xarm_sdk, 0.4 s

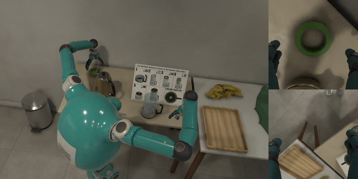R 341 -381 336, 0 0 -100, 0 100 0, 126, tips 0 -75 146, 12 74 147, -12 74 147. L 449 581 85, 0 -1 -100, 96 -28 0, 126, tips 0 76 145, 12 -74 146, -12 -74 147. Base. Camera -496 -711 1469, 52 45 -72, 71 -70 7
right.set_servo_cartesian([340.6, -381.3, 336.1, 179.9, 0.0, 180.0])
right.set_gripper_position(850)
right.move_thumb(0.0, -74.9, 145.6)
right.move_index(11.5, 73.6, 146.7)
right.move_middle(-11.5, 73.6, 146.7)
left.set_servo_cartesian([449.2, 581.2, 85.0, -180.0, 0.3, 73.9])
left.set_gripper_position(850)
left.move_thumb(0.0, 75.6, 145.1)
left.move_index(11.5, -74.1, 146.4)
left.move_middle(-11.5, -74.3, 146.6)
base.move(0.0, 0.0, 0.0)

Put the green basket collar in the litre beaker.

right.set_servo_cartesian([340.7, -381.4, 335.7, 179.9, 0.0, 180.0])
left.set_servo_cartesian([447.9, 579.8, 70.8, -180.0, 0.1, 74.0])
left.move_thumb(0.0, 75.5, 145.1)
left.move_index(11.5, -74.0, 146.4)
left.move_middle(-11.5, -74.2, 146.7)
base.move(-0.2, 0.1, 0.0)
